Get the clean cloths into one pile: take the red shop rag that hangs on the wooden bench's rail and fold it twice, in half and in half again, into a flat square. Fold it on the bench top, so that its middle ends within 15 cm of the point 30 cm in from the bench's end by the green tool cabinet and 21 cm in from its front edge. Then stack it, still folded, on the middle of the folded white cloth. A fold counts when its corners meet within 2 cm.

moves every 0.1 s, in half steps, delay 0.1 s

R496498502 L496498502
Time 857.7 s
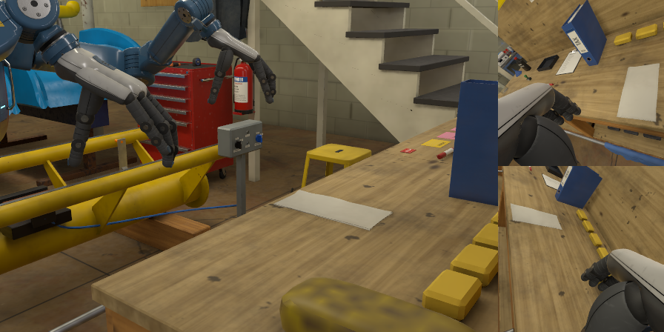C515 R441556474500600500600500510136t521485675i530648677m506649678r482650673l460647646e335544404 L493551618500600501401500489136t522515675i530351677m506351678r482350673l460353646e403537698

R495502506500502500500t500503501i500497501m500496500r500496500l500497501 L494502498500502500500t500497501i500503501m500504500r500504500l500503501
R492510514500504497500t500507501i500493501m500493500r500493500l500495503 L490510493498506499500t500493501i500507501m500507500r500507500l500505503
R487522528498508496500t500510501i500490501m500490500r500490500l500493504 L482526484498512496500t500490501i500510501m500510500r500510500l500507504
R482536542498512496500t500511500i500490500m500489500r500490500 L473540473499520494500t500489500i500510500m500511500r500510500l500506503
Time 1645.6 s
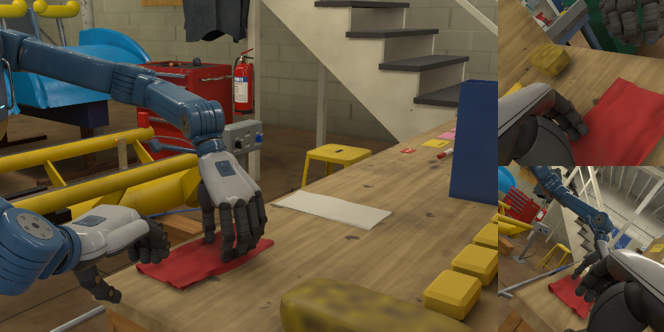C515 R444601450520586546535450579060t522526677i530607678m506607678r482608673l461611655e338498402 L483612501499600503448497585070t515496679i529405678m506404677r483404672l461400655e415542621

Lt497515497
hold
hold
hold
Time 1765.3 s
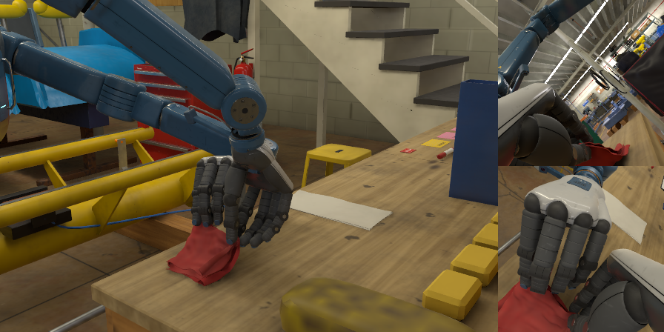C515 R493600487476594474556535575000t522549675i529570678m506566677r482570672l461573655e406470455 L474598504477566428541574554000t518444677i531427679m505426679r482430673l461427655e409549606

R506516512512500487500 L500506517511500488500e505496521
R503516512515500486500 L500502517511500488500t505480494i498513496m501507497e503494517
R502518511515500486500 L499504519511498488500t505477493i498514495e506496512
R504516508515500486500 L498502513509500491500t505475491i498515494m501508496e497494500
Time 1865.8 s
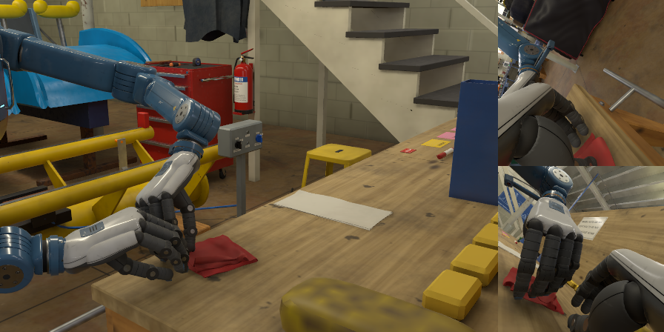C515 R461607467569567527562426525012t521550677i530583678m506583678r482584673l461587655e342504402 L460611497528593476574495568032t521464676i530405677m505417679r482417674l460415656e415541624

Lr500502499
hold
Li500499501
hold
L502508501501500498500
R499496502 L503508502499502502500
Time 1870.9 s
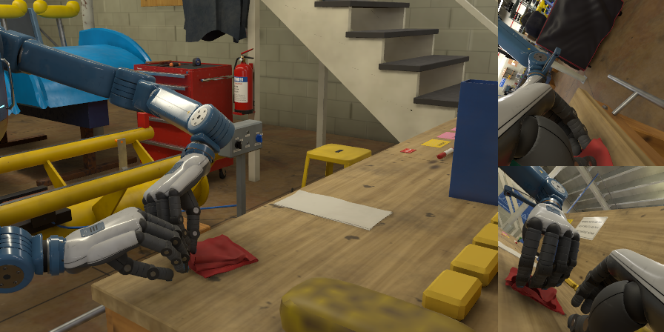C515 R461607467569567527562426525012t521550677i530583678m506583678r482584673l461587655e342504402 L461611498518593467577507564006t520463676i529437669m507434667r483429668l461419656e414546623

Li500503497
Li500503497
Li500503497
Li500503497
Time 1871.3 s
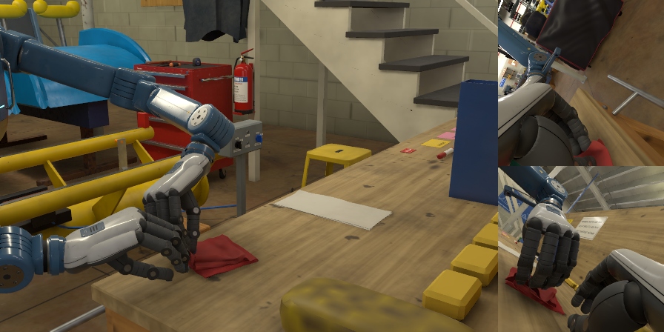C515 R461607467569567527562426525012t521550677i530583678m506583678r482584673l461587655e342504402 L461611498518593467577507564004t520463676i529441665m507434667r483429668l461419656e414546623

Li500503497
hold
hold
hold
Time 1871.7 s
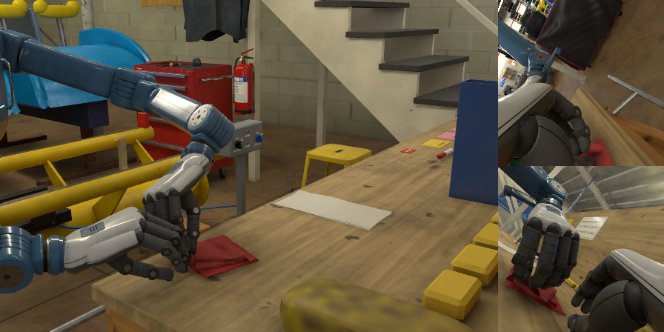C515 R461607467569567527562426525012t521550677i530583678m506583678r482584673l461587655e342504402 L461611498518593467577507564003t520463676i529444662m507434667r483429668l461419656e414546623

hold
Li502496504m500496505
hold
Li502496504m500496505
Li501496503
Li501497503
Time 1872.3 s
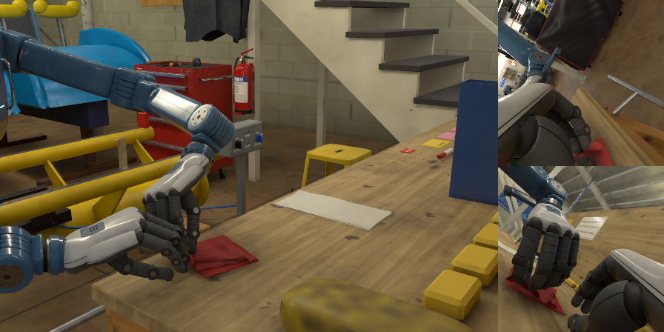C515 R461607467569567527562426525012t521550677i530583678m506583678r482584673l461587655e342504402 L461611498518593467577507564006t520463676i531440666m507430672r483429668l461419656e414546623

Li500497503m499499500
Li500497503
Li500497503
Li500496503
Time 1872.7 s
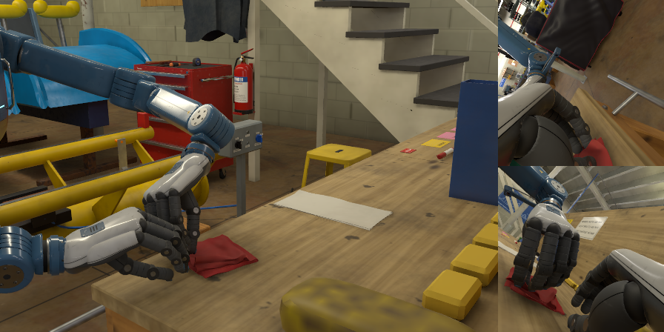C515 R461607467569567527562426524012t521550677i530583678m506583678r482584673l461587655e342504402 L461611498518593467577507564009t520463676i532436670m506429673r483429668l461419656e414546623

Li500496503
hold
Li499498501
hold
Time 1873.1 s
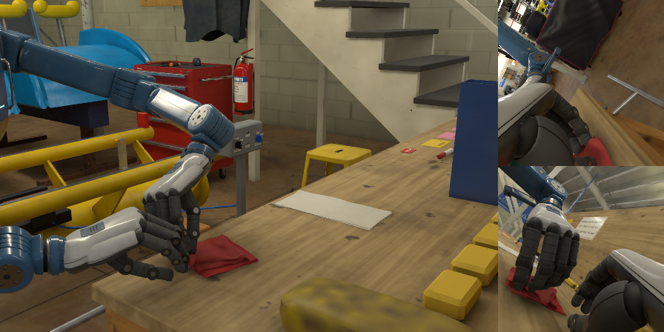C515 R461607467569567527562426524012t521550677i530583678m506583678r482584673l461587655e342504402 L461611498518593467577507564012t520463676i531431674m506429673r483429668l461419656e414546623

L499500502499500502500i498499500
L499498504496502505500
L498496506491504509500
L500496507488506513500e493512475
L501496508484508518500e494504464
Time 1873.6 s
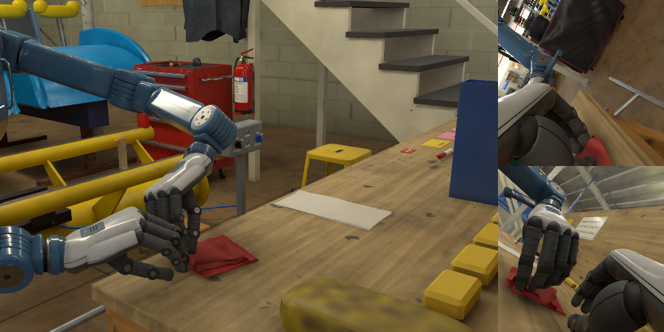C515 R461607467569567527562426525012t521550677i530583678m506583678r482584673l461587655e342504402 L461611498515592464577511562013t520463676i530430674m506429673r483429668l461419656e413547622

L503496507486508517500
L501496506489506512500
hold
hold
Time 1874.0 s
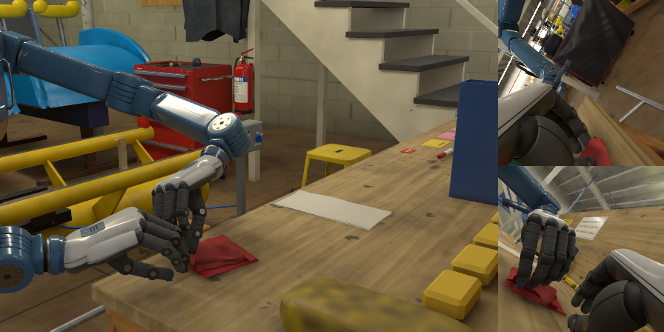C515 R461607467569567527562426524012t521550677i530583678m506583678r482584673l461587655e342504402 L462610499503589455579526556013t520463676i530430674m506429673r483429668l461419656e412549619

hold
Li500490503m500489504r499489504l500494499
hold
Li500490503m500489504r499489504l500494500
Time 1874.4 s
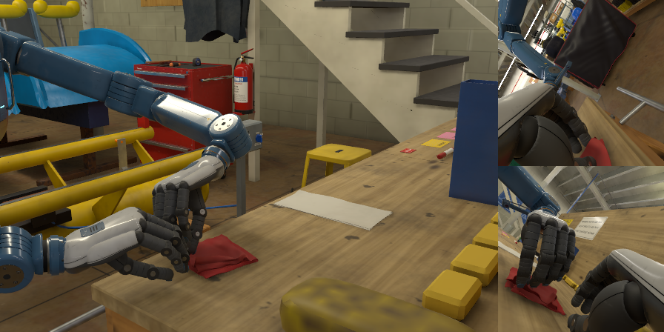C515 R461607467569567527562426525012t521550677i530583678m506583678r482584673l461587655e342504402 L461610499502589455579526556015t520464676i530428675m506427674r483427669l461418655e412549618

Li500494502r500494502
hold
hold
hold
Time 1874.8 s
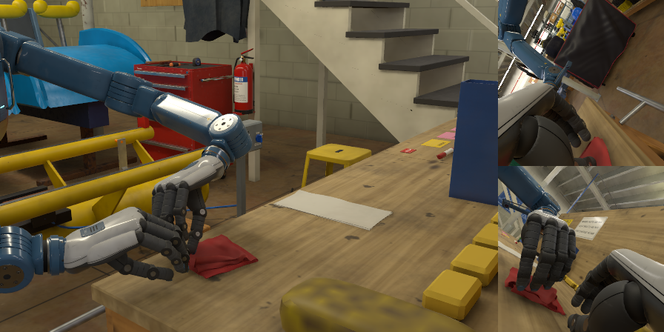C515 R461607467569567527562426525012t521550677i530583678m506583678r482584673l461587655e342504402 L461610498502589455579526556026t520464676i530416678m506416678r482415673l461412655e412549618

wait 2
L499496502
L499492502
L496486502
L496480502e504484488
L498482503e506478485
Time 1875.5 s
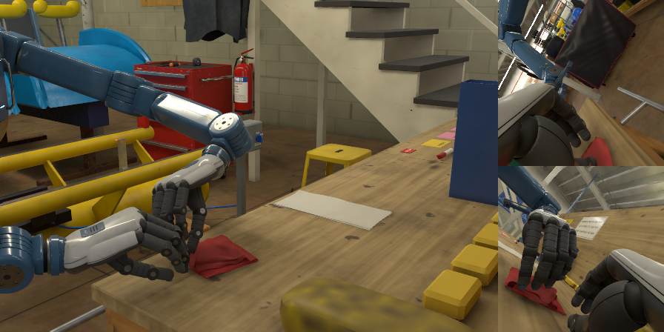C515 R461607467569567527562426524012t521550677i530583678m506583678r482584673l461587655e342504402 L461609498502589455579527556027t521464676i530416678m506416678r482415673l461412655e412548618

L498486503
hold
hold
hold
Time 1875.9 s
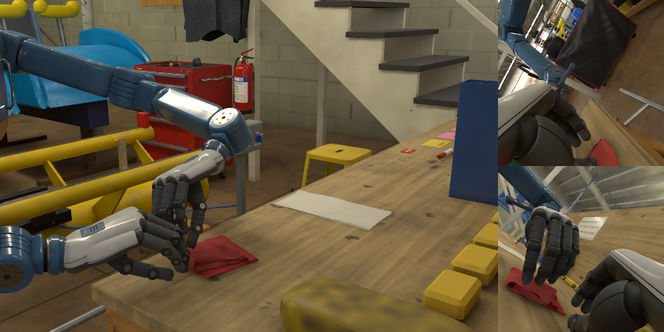C515 R461607467569567527562426525012t521550677i530583678m506583678r482584673l461587655e342504402 L462607498502589455579527556027t521464676i530416678m506416678r482415673l461412655e413545619

L498488506t500495500i500492500m500492500r500492500l500492500
L502478511
L504466518
L505458524499498502500
L505460524499490504500
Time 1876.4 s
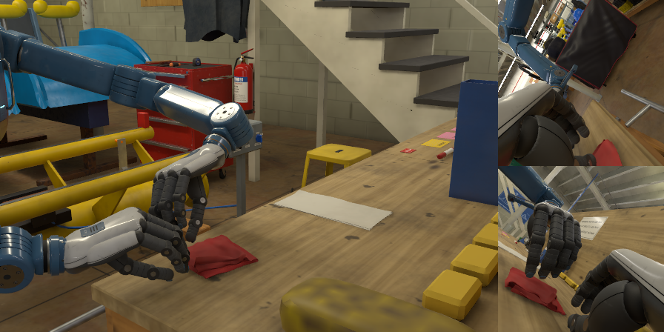C515 R461607467569567527562426524012t521550677i530583678m506583678r482584673l461587655e343504402 L462603500502589454579527556030t521459676i530409678m506408678r482407673l461404655e414543622

L500468520498484506500
L498480516494478508500
L498490513493472510500
L495496514493468510500
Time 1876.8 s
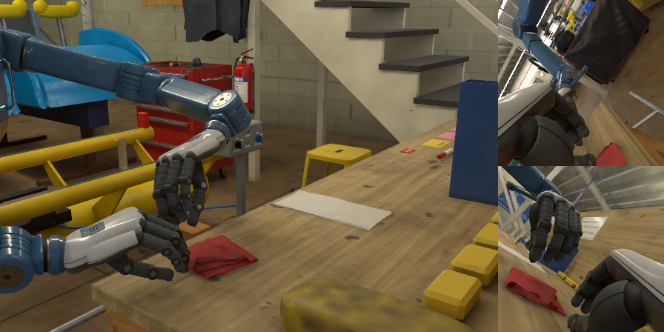C515 R461607467569567527562426524012t521550677i530583678m506583678r482584673l461587655e343504402 L463596504504588454571530564030t521459676i530408678m506408678r482407673l461404655e416542633

L493494513490468510500
L493494513490468510500
L493496513492468511500
L495496511492468511500
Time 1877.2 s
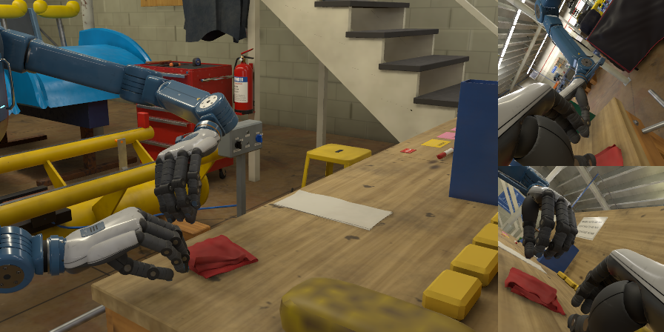C515 R461607467569567527562426525012t521550677i530583678m506583678r482584673l461587655e342504402 L463595506509587451551539577030t521459676i530408678m506408678r482407673l461404655e415546648

L495496511490468510500
L495496511491468509500
L495496511491468509500
L495494511493468510500
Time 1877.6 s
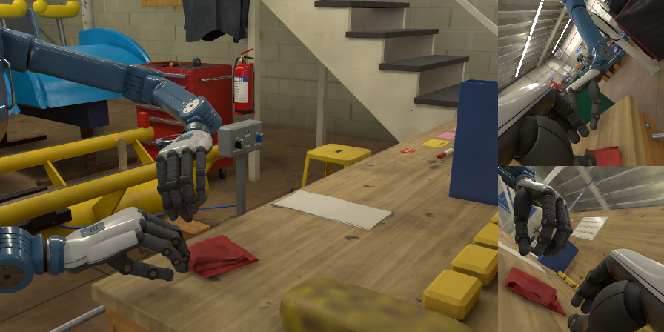C515 R461607467569567527562426525012t521550677i530583678m506583678r482584673l461587655e342504402 L463595508514585449527546584030t521459676i530408678m506408678r482407673l461404655e414546660

L493496513493468510500
L491496509490468507500
L489498505489468505500
L487500501489470502500
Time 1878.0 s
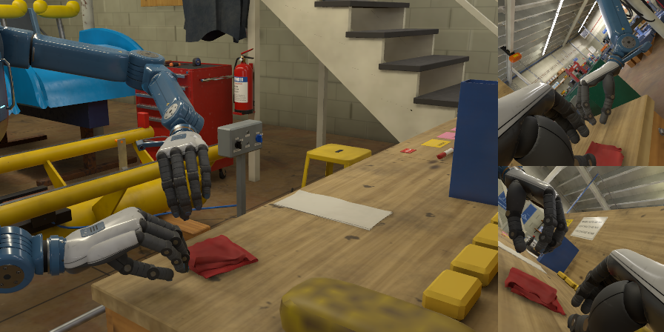C515 R461607467569567527562426524012t521550677i530583678m506583678r482584673l461587655e342504402 L462594510521583448502553585030t521459676i530408678m506408678r482407673l461404655e415535667

L487500501486470499500
L488504503486470499500e508434459
Re490516497 L488506503488470499500e505478469
Re498508499 L489508502488468499500e506512477
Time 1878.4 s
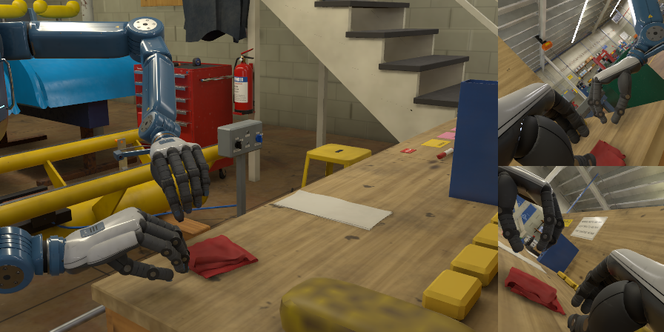C515 R461607467569567527562426524012t521550677i530583678m506583678r482584673l461587655e342504402 L460594510532577445482562576030t521459676i530408678m506408678r482407673l461404655e418512662

L487508501488468499500e502538487
Re494512498 L487502498488470499500e499562492
L485508497488470499500e496580495
L488504496487468498500e493592490
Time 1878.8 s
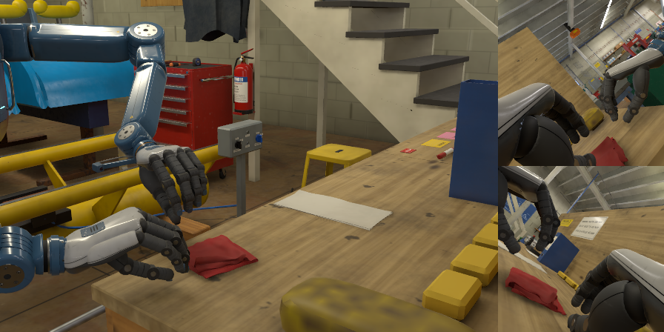C515 R461607467569567527563426524012t521550677i530583678m506583678r482584673l461587655e343504402 L459595510545572446465569563030t521459676i530408678m506408678r482407673l461404655e418519660

L487508498487468498500e488602486
L490506497487470498500
L488504496488474499500
L490502497491480499500
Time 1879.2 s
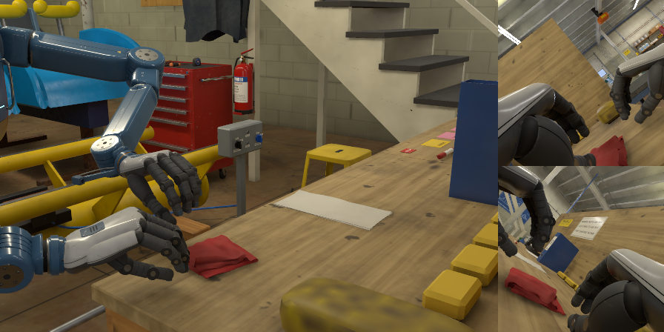C515 R461607467569567527562426525012t521550677i530583678m506583678r482584673l461587655e343504402 L458596510557566451452575546030t521459676i530408678m506408678r482407673l461404655e416537658

L492500497494486498500
hold
L497498500
hold
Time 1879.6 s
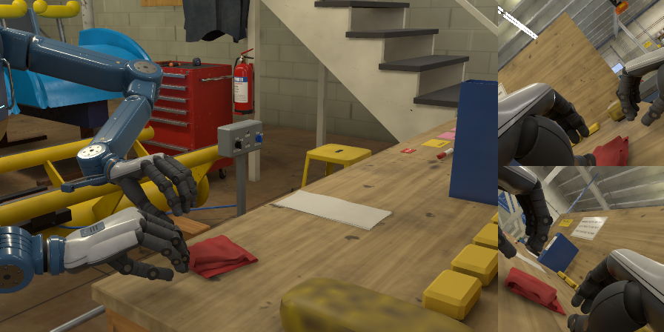C515 R461607467569567527562426525012t521550677i530583678m506583678r482584673l461587655e343504402 L457597510562564455448577537030t521459676i530408678m506408678r482407673l461404655e415545655

hold
Lt501500500i500499500
Lt521493500i501482502m500492502r500499500
Lt555467488i503447497m499459507r499483503l497494500
Lt569441467i506413478m500413495r496440499l492478499
Lt550422446i506417466m501398474r495416486l485446486
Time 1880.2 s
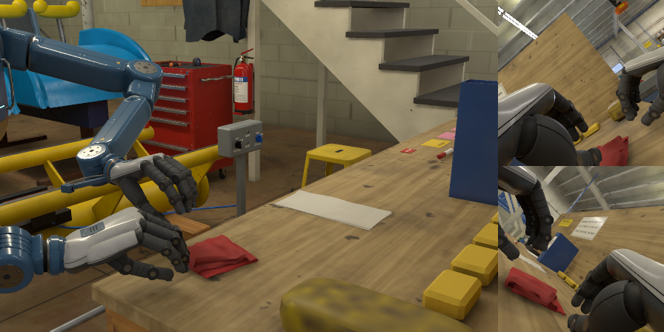C515 R461607467569567527562426524012t521550677i530583678m506583678r482584673l461587655e342504402 L457597510562564455448577537038t546451676i531387680m505395682r482403674l461403655e415545655

Lt504422439i505444465m501419460r494412464l485439475
Lt489452460i503475478l490453473
Lt484479484i500495495m500491492r499485489l498480485
Lt499502502i495517515m500512511r500503502l500492492
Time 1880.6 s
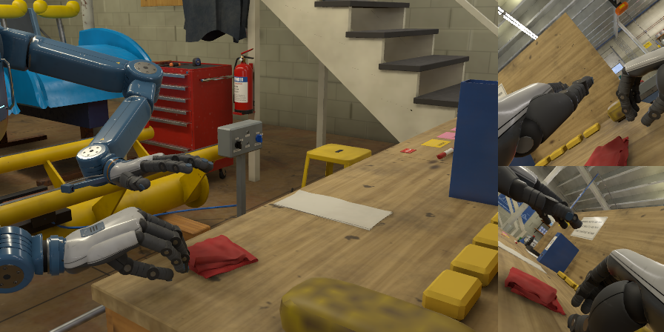C515 R461607467569567527562426525012t521550677i530583678m506583678r482584673l461587655e342504402 L457597510563563455448577537044t589359609i538300642m506286649r475301646l444338633e415545655

Lt495518513i487558537m499570533r502533521l501509506
Lt485538518i488601537m500629504r506601516l508558520
Lt468555511i494608518m503631449r509632467l520603494
Lt455562494i499571501m504578433r508601430l521595455
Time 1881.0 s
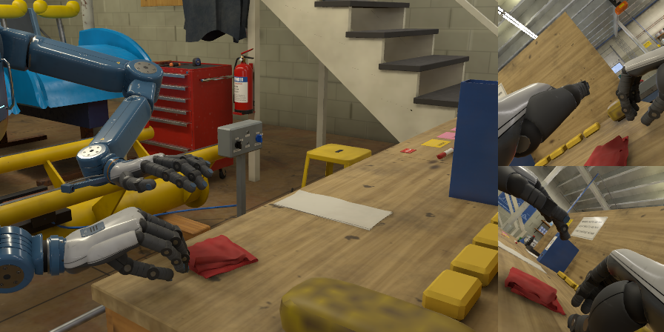C515 R461607467569567527562426525012t521550677i530583678m506583678r482584673l461587655e343504402 L457597510562564455448577537000t578373621i525355678m504360679r478343668l446350639e415545655

Lt466544491i499529496m503522457r504539434l507553445
Lt481522492i500506498m501504489l506513465
Lt490504495i500504499m500501492r501500492l505501491
Lt495504498i501506498m500500493r500499497l502500493
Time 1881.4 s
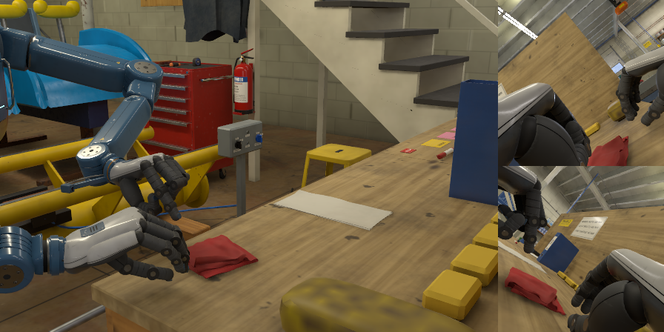C515 R461607467569567527562426524012t521550677i530583678m506583678r482584673l461587655e343504402 L457597510562564455448577537000t535434616i524426679m509438613r486443597l467445592e415545655

R497496508499498502500 L497500500i500506498l502499495
R495496514498496503500 L498502499i500503499r500500499
R494494523495492506500 L498504499i500502500
R493492530495490511500 L498508499i500501500e500504490
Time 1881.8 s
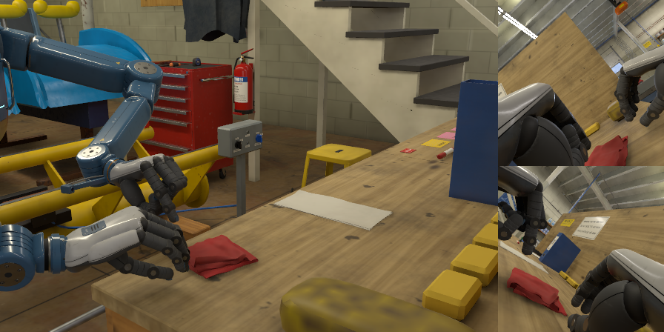C515 R461607469568568527563427526012t521550677i530583678m506583678r482584673l461587655e343503402 L457597509562564455448577537000t530437614i524432677m509438606r486443594l469445585e415545655

R491492536493488513500 L498512499i500501500e499506487
R490494537493486513500 L500512497i500499500e498510489
R491492540493486513500 L498512496e497514488
R492492541492486514500e528470513 L496512495e498510486
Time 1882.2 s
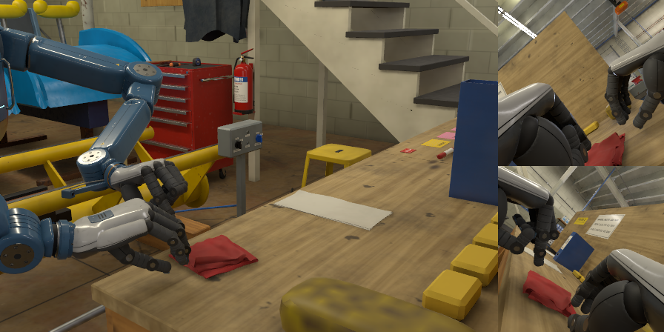C515 R459607476559575529566434535012t521550677i530583678m506583678r482584673l461587655e347497404 L457600509562564455448577537000t530438614i525434676m509438606r486443594l469445585e415546653

R491492540492486514500e531468515 L497512498
R491492540493486513500e531472515 L498512499i499498501
R492494539493486513500e527476514 L500510497
R493492534495488511500e527480514 L498510496i500497501
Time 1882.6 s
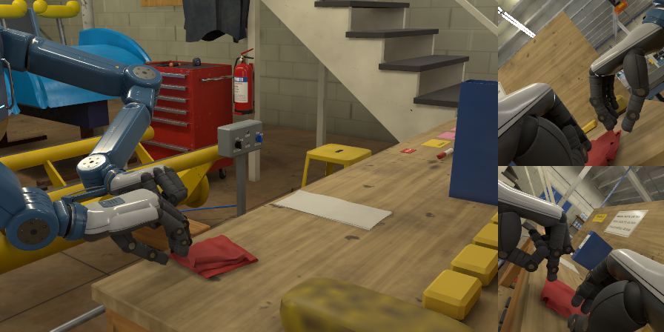C515 R457606484548582530569443546012t521550677i530583678m506583678r482584673l461587655e353489407 L457604508563564455448577537000t530438614i525435676m509438606r486443594l469445585e414548652

R495492524496492509500 L498508499
R496494516496494505500 L497502500
hold
hold
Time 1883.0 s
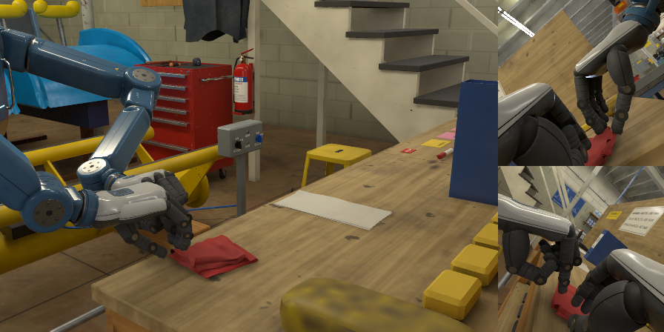C515 R456606490540587530569450552012t521550677i530583678m506583678r482584673l461587655e357484410 L457606507562564455448577537000t530438614i525432677m509438606r486443594l469445585e414550651

hold
R498496503
R498496503 Li501494502
hold
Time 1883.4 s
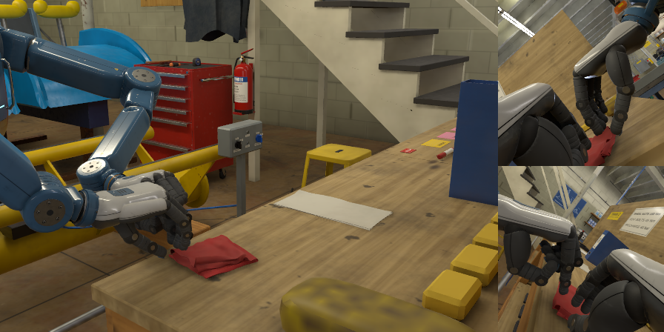C515 R456606490540587530569450553012t521550677i530583678m506583678r482584673l461587655e357485410 L457606507562564455448577537000t530438614i525432677m509438606r486443594l469445585e414550651

Li501494502
Li502494502
Li502494502
Li503494502
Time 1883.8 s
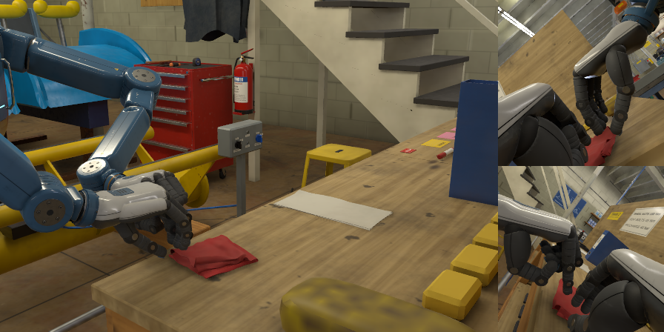C515 R456606490540587530569450553012t521550677i530583678m506583678r482584673l461587655e357485410 L457606507562564455448577537000t530438614i527423680m509438606r486443594l469445585e414550651

Li503494501
Li503494501
hold
Li501494501
Li500494501
hold
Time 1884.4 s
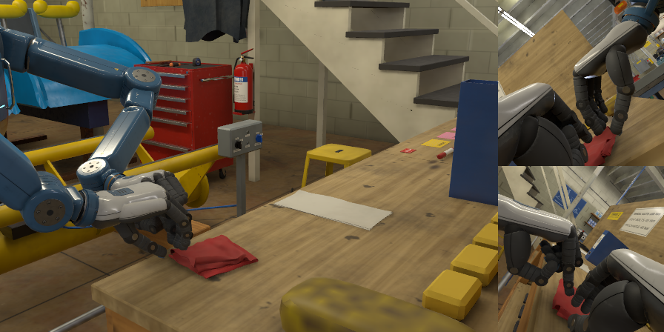C515 R456606490540587530569450553012t521550677i530583678m506583678r482584673l461587655e357485410 L457606507562564455448577537000t530438614i530421680m509438606r486443594l469445585e414550651

hold
R501492498500504500500t500497500i500503500m500503500r500503500l500503500e494510495
R506486495500508500500t500494500i500506500m500507500r500506500l500507500e481518489 L499498504
R511476491500514500500t500491500i500509500m500510500r500509500l500509500e475518487 L501498506
R519470487500520500500r500507500l500507500e480510490 L503498507
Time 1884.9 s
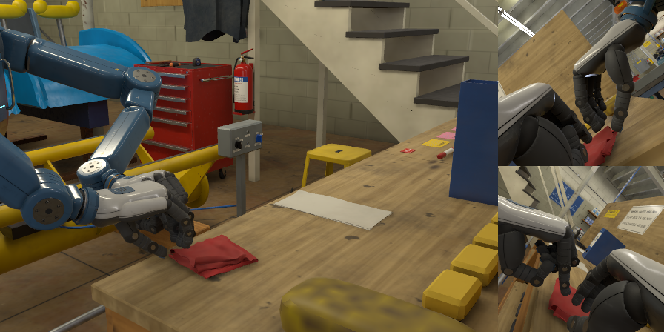C515 R458605489541587529571450549021t521546677i530587678m506588678r482588673l461591655e355486409 L458606507562564455448577537000t530438614i530421680m509438606r486443594l469445585e414550651

R528474485500518500500e487510493 L505502506
R533480485498514499500t500498500e496516495 L511504505
R540484482498508499500e493534490 L516504502
R543488482e489550485 L517504500
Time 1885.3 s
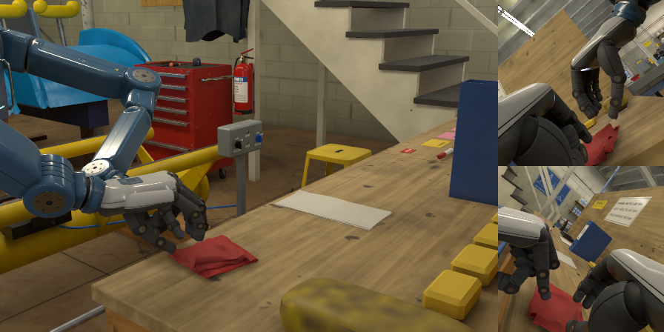C515 R465600485544587523577450541032t521540677i530593678m506593678r482594673l461597655e351487407 L460607508563564455448577537000t530438614i530421680m509438606r486443594l469445585e414550651

R543492482e489560485 L516506499
R542492483e494562488 L517504500
R538496485e502556494 L516506502
R533500489e513538499 L512508504
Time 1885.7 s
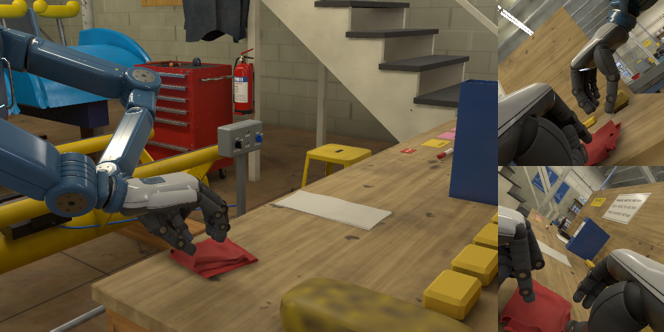C515 R475599481544587523577451541032t521540677i530593678m506593678r482594673l461597655e350497405 L464608507562564455448577537000t530438614i530421680m509438606r486443594l469445585e414550651

R525508496e524522505 L508512503
R516514504e533512509 L502514501
R510518507e530510509 L499516502
R506516509e532502511 L499512502
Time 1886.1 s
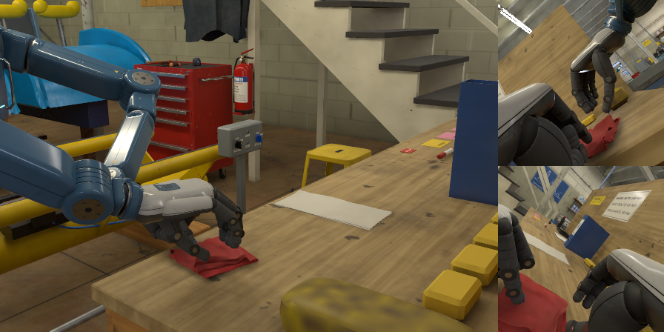C515 R481602481544587523577450541032t521540677i530593678m506593678r482594673l461597655e353501405 L466612508562564455448577537000t530438614i530421680m509438606r486443594l469445585e413552650

R504514508500502500500e526502509 L496512502
R503506507e521500508 L497506500
Re514502505
hold
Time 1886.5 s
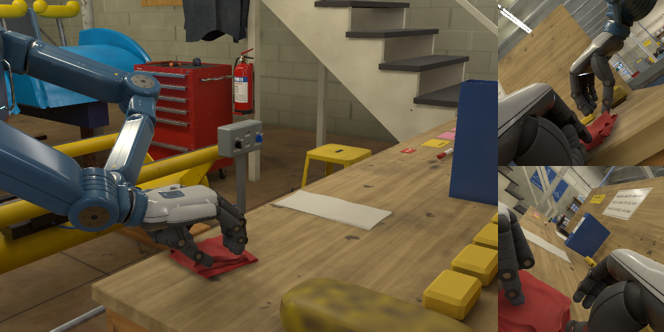C515 R482606482544587523577450540032t521540677i530593678m506593678r482594673l461597655e358502407 L466614508562564455448577537000t530437614i530421680m509438606r486443594l469445585e413554650

R496496502
hold
hold
R495498506
R492498511 L497500500
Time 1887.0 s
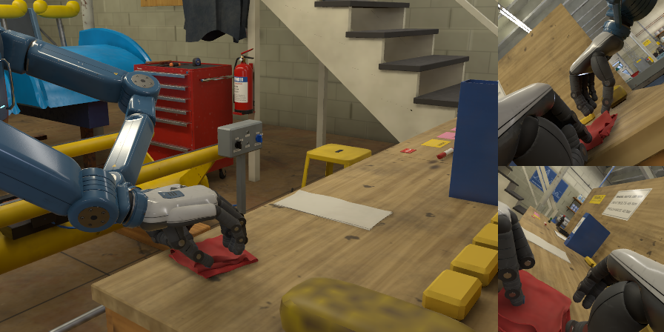C515 R482606482544587523577450540032t521540677i530593678m506593678r482594673l461597655e358502407 L466614508562564455448577537000t530437614i530421680m509438606r486443594l469445585e413554650

R488500516 L499502502
R487500518 L499504502
R486500517
R486500517 L499504502
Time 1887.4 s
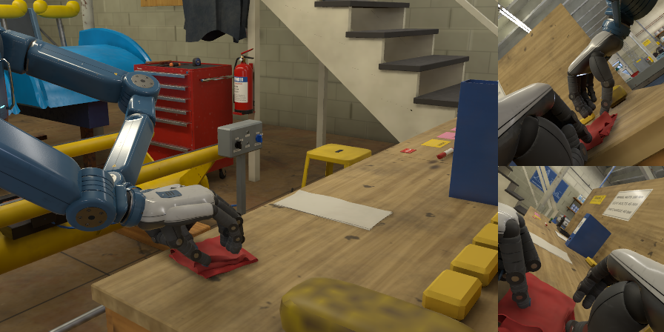C515 R481606484544587523577450540032t521540677i530593678m506593678r482594673l461597655e359500408 L466615508562564455448577537000t530437613i530420680m509438606r486443594l469445585e413554650

R487498518 Li501494501
R487498518
R488500516
R492502514
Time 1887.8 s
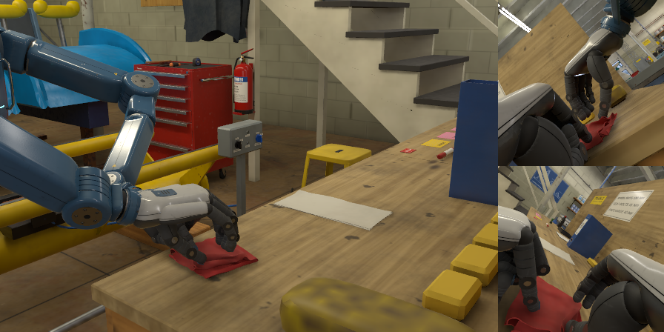C515 R478607487544587523577450540032t521540677i530593678m506593678r482594673l461597655e361499409 L466615508562564455448577537000t530436613i530420681m509438606r486443594l469445585e413554650

R496504509
R496504505
hold
hold
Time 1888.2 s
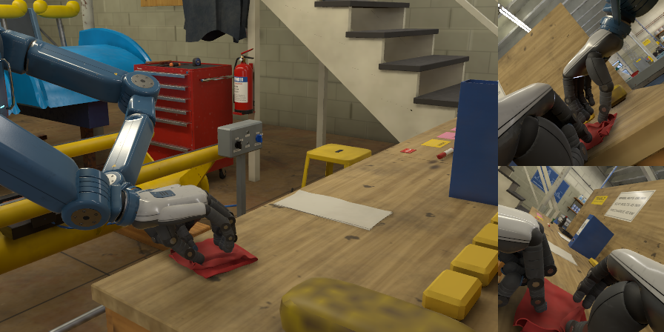C515 R477608489544587523577450540032t521540677i530593678m506593678r482594673l461597655e362498409 L466615508562564455448577537000t530436613i530420681m509438606r486443594l469445585e413554650

hold
R498498503
R498500503
R497500500
R497500500t500499500
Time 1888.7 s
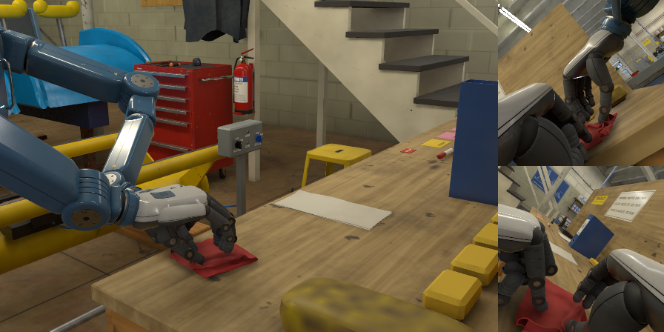C515 R477609489544587523577450540032t521540677i530593678m506593678r482594673l461597655e363499409 L466615508562564455448577537000t530436613i530420681m509438606r486443594l469445585e413554650

hold
R499500502t500498500
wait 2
R498498499t500497500
R500500497
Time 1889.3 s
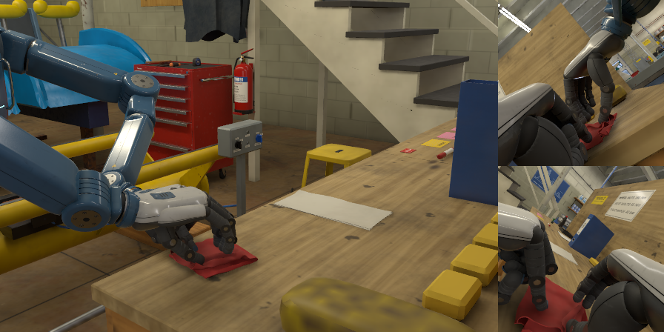C515 R477609489544587523577450540031t521541676i530593678m506593678r482594673l461597655e363499409 L466615508562564455448577537000t530436613i530420681m509438606r486443594l469445585e413554650

R502500494
R504498491t500497501
R503498490
R503498490t499496501 Li500494501
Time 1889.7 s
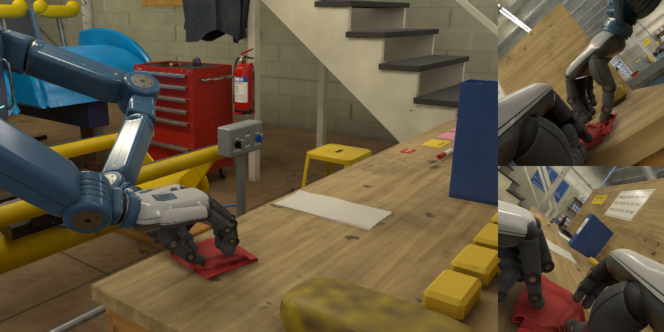C515 R478609487544587523577450540031t523541676i530593678m506593678r482594673l461597655e362500409 L466615508562564455448577537000t530436613i530420681m509438606r486443594l469445585e413554650

R505500489t498496501
R505500489t497496501e506504502
R501500491 Li501494501
R501500496
